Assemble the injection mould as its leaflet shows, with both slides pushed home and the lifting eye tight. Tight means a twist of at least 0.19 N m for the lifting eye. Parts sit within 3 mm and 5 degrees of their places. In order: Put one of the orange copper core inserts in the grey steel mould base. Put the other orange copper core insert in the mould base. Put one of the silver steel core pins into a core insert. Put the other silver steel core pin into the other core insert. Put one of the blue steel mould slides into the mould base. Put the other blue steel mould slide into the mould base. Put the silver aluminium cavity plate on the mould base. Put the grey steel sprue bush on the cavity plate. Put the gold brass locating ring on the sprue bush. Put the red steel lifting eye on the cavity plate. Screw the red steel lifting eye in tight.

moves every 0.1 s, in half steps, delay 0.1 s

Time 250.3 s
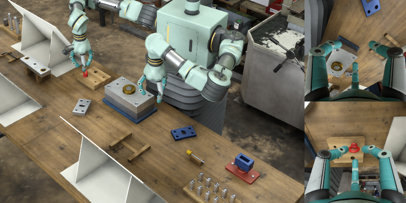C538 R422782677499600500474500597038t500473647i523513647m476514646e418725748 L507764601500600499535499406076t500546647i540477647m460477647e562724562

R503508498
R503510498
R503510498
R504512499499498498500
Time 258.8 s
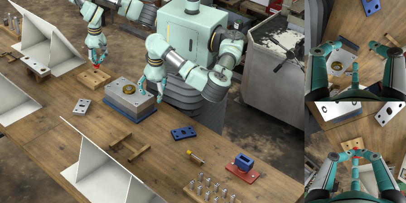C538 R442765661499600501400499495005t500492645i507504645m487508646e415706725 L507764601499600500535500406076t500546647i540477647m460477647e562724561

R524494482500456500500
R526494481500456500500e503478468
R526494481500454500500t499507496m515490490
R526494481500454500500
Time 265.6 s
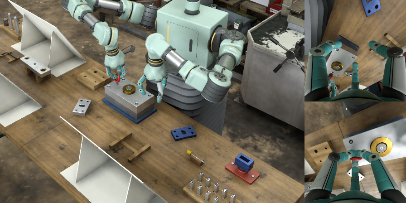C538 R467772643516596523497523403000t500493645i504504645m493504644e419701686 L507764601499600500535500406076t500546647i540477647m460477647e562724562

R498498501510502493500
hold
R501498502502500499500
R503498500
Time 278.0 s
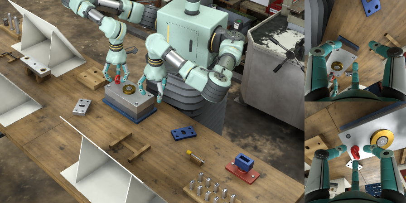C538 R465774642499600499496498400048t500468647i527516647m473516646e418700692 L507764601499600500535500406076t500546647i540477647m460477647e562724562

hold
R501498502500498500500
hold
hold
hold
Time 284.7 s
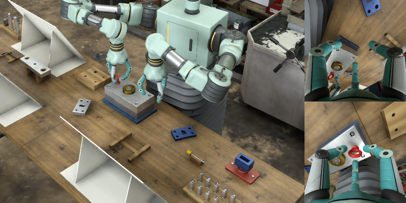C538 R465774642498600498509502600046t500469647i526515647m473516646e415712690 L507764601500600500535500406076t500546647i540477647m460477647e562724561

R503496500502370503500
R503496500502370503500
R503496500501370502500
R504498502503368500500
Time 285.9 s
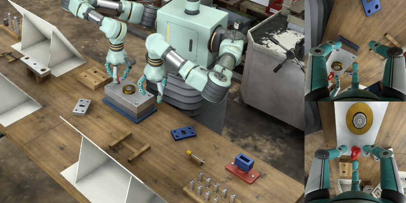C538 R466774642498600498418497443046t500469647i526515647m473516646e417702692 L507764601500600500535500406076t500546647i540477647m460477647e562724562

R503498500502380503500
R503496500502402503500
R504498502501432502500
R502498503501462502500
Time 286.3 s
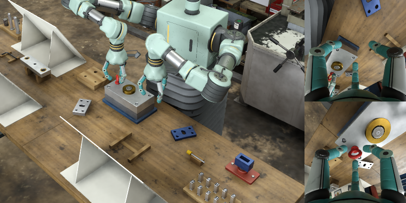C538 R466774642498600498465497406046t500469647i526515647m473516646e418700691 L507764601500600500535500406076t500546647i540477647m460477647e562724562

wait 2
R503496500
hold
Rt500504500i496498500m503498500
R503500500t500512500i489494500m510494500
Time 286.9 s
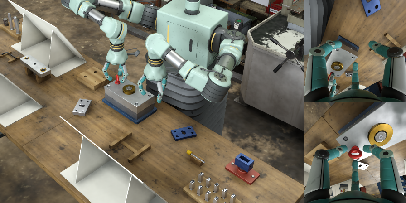C538 R466774642498600498471498404046t500469647i526515647m473516646e418700691 L507764601500600500535500406076t500546647i540477647m460477647e562724562

Rt500512500
Rt500505500i495497500m508495500
R501500502500502500500t500503500i497498500
R501498502500520500500t500503499i496498498m502499499
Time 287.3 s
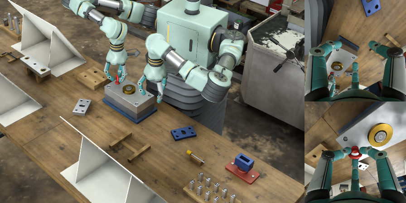C538 R466774642498600498471498404025t500480647i517510647m483510646e418700691 L507764601499600500535500406076t500546647i540477647m460477647e562724562

R501498502499544498500t500507497i491495496m505497497
R501498502499578498500t500505498i492496497
R501498502498604497500i492497496
R501498502499622498500t500503499i491497496m503498499
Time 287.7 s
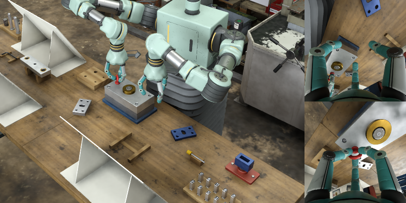C538 R466774642498600498446498416016t500485645i517507646m487507644e417702691 L508764601499600500535500406076t500546647i540477647m460477647e562724562

R500498503499630498500t500497502i499503501m497502503e496512498
R501498504499632498500t500496502i499504501
R501498504496632498500i499505501
R501498504496632498500i497505500
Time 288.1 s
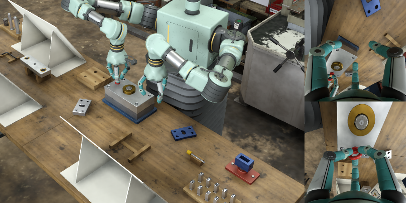C538 R466774642498600498404498473020t500483646i518507647m485508646e417704691 L508764601499600500535500406076t500546647i540477647m460477647e562724562

R500498503496630498500
R500498503499630498500i495504499
R501500504499632498500i495504499
R501500504499632498500i495504499
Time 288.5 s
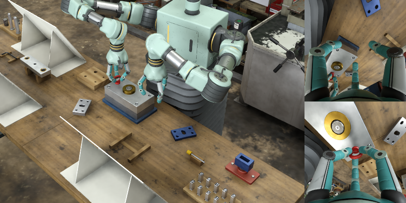C538 R466774642498600498411499545021t500482647i518509647m485509647e416707691 L507764601499600500535500406076t500546647i540477647m460477647e562724562

R501498504498632497500i494503499e496516498
R502498506498630497500
R504498505498630497500
R504498505499630498500
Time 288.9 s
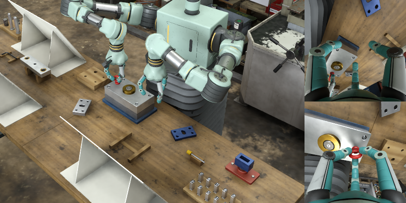C538 R465774642498600498466501594021t500482647i517510647m485509647e415710691 L507764601499600500535500406076t500546647i540477647m460477647e562724562

R504500505499632498500i494502499
R505498504499632498500i494502498
R505500504498632497500
R507498502498630497500
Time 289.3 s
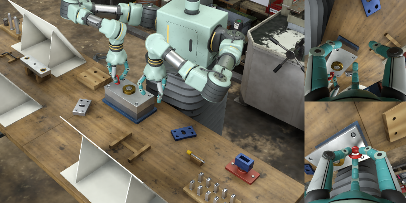C538 R465774642498600498539503592021t500481647i516509647m485509647e414714690 L507764601500600500535500406076t500546647i540477647m460477647e562724562

R507500502498630497500
R507498500498630497500i494503499e500520493
R507498500499632498500
R507498500499632498500t500502499
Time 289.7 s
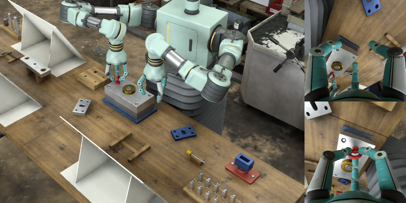C538 R465774643498600498591502541020t500481647i516509646m485509647e414718689 L507764601500600500535500406076t500546647i540477647m460477647e562724562

R506498498499632498500
R505498496496630498500
R503496498496626498500
R503496498496610498500i496503499
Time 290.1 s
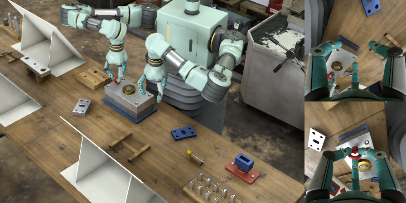C538 R465774643498600499595501468020t500482646i515509646m485509647e413722688 L507764601499600500535500406076t500546647i540477647m460477647e562724562

R503496498497588500500i496502499
R503498498497554500500
Rt500501500
hold
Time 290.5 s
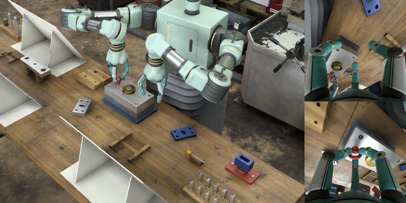C538 R466774643498600499570500429019t500482646i515510647m485509647e413725687 L507764601500600500535500406076t500546647i540477647m460477647e562724562

R503496498500502500500
hold
Ri497501499
Rt500491500i504506499m493504500
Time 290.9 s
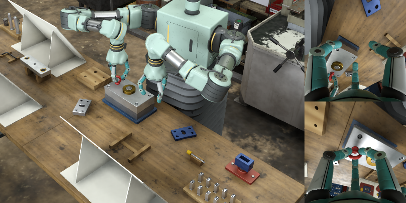C538 R466774643498600499569500427019t500482647i515510647m485509647e413725687 L507764601500600500535500406076t500546647i540477647m460477647e562724562

Rt500484500i511509499m488507500
R502498499i512510499m490506500
Rt500494500i510505500
Ri504500501
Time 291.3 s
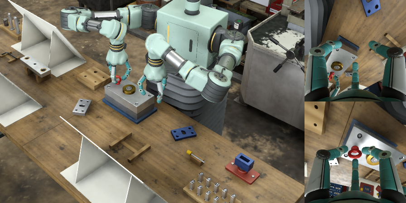C538 R466774642498600499569500427045t500468647i525518646m475515647e413725687 L507764601500600500535500406076t500546647i540477647m460477647e562724562

Rt500501500i501497501
R503496500500488500500t500501500
R503496500500470500500
R503496500501440502500
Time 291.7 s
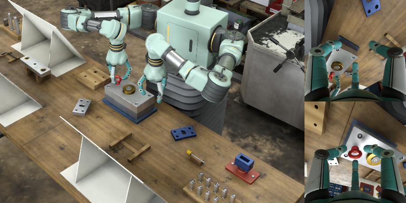C538 R465774643498600498571500429047t500469647i527516646m473515647e413724687 L507764601499600500535500406076t500546647i540477647m460477647e562724562

R503498500501408502500
R503498500502386503500
R504498502502374503500
R502496503502372503500
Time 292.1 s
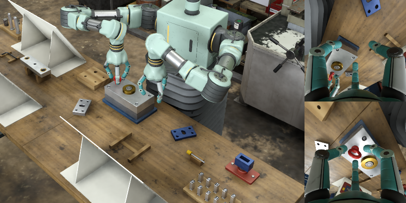C538 R465774642498600499596501473046t500469647i527516646m473515647e414721688 L507764601500600500535500406076t500546647i540477647m460477647e562724562

R504498502501370502500
R503498500501370502500e503472508
R503498500502370503500
R501498502502370503500
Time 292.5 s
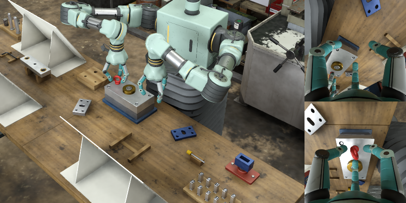C538 R466774642498600498589502546046t500469647i527516646m473515647e414716689 L507764601500600500535500406076t500546647i540477647m460477647e562724562

R501496502502372503500
R501498502501370502500
R501496502502370503500
R503498500502370503500
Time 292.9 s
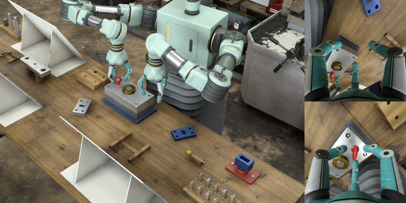C538 R465774642498600498534502594046t500469647i527516646m473515647e414713690 L507764601499600500535500406076t500546647i540477647m460477647e562724562

R503496500502370503500
R503498500504370502500
R503496500504370502500
R503498500501372502500e504478502
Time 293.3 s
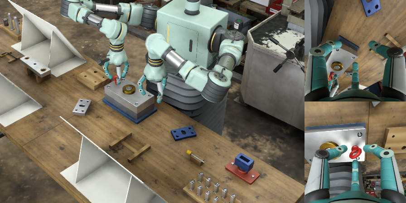C538 R465774642498600498461501592046t500469647i527516646m473515647e415710690 L507764601500600500535500406076t500546647i540477647m460477647e562724562

R503498500501372502500
R501498502501370502500
R502498503502370503500
R502498503502370503500
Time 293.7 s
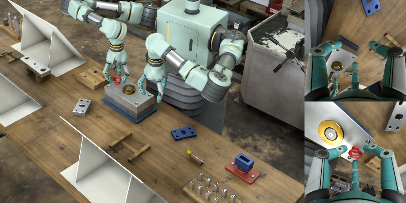C538 R465774642498600498409499541046t500469647i527516646m473515647e416706691 L507764601500600500535500406076t500546647i540477647m460477647e562724561

R503498500502370503500
R503498500504370502500
R503496500504370502500
R503496500504370502500
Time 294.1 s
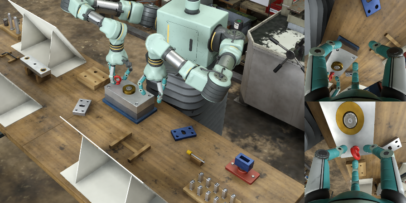C538 R466774642498600498405498468046t500469647i527516646m473515647e417703691 L507764601500600500535500406076t500546647i540477647m460477647e562724561

R503496500501370502500
R503498500501382502500
R503498500501402502500
R501498502501432502500e506488501
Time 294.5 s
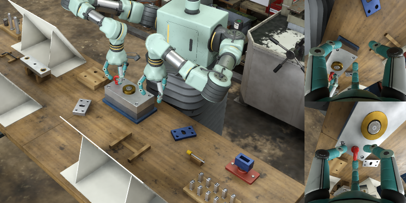C538 R466774642498600498450498413046t500469647i527516646m473515647e417702691 L507764601499600500535500406076t500546647i540477647m460477647e562724561

R503496500501462502500
hold
hold
hold
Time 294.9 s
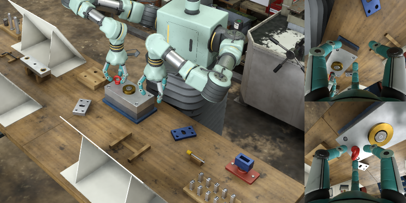C538 R466774642498600498471498404046t500469647i527516646m473515647e418700691 L507764601499600500535500406076t500546647i540477647m460477647e562724562

hold
R502500503t500508500i493496500m508496500
Rt500512500i490494500m511494500
Rt500511500i490494500
R503500500500504500500t500503499i495497499m505497498
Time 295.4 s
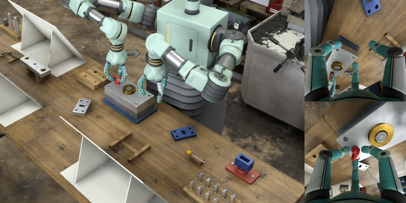C538 R466774643498600498471498404027t500479647i519511647m481511647e418700691 L507764601499600500535500406076t500546647i540477647m460477647e562724562

R503498500499520498500t500504497i493496496m508495495
R503498500499544498500t500507496i489494494m512492493
R502496503499578498500t500508496i489494494m512492493
R504496505499604498500t500506498i492495496m511492494
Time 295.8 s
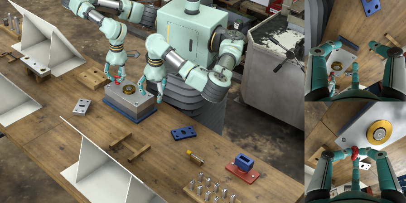C538 R465775642498600498453498412013t500486643i511507642m487511644e418701691 L507764601500600500535500406076t500546647i540477647m460477647e562724561

R505496506499622498500i495496498
R506496505499628498500t500502500m506492497
R506496505498632497500t500503500i497497499
R506496505496632498500i496497498m505491497
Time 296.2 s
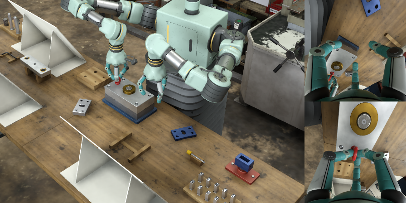C538 R465775642498600498407498464006t500489643i508506642m493511643e417704691 L507764601500600500535500406076t500546647i540477647m460477647e562724561

R506496505496632498500t500503499i496496498m505490497e496514498
R507498502499630498500t500502500i498497499m502492498
R507496502499630498500t500499501i501499501m499494500
R507496500499630498500t500498502i502500502m498495501
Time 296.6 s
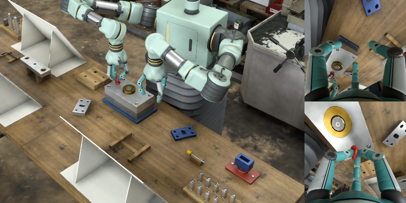C538 R465775643498600499407499537005t500489644i508505643m494510643e416706691 L507764602500600500535500406076t500546647i540477647m460477647e562724561

R506498498496632498500i503501502m497495501
R506498498496632498500t500496501i503501501m494497501
R506498498496632498500t500494502i508503503m491501503
R506498498496630498500i508503503m490501503
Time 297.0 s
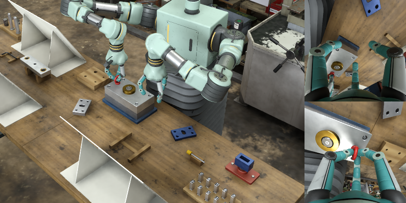C538 R465775643498600498457501590012t500485645i512507645m492511644e415710690 L507764601500600500535500406076t500546647i540477647m460477647e562724561

R504498499499630498500i507503503m489500503e498518494
R504498499498632497500i501501500m491499502
R504498499499632498500m493496502
R503496498496632498500m496494501
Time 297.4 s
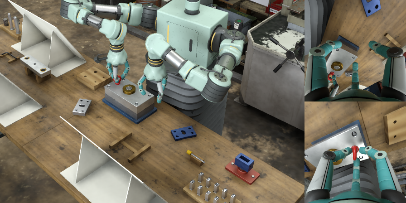C538 R466775643498600499530502595024t500482647i516510647m481513648e414713690 L507764601499600500535500406076t500546647i540477647m460477647e562724562

R502496499497630500500m499494500
R501498502497630500500m503497499
R501498504499630498500m505500498
R501498504498630497500
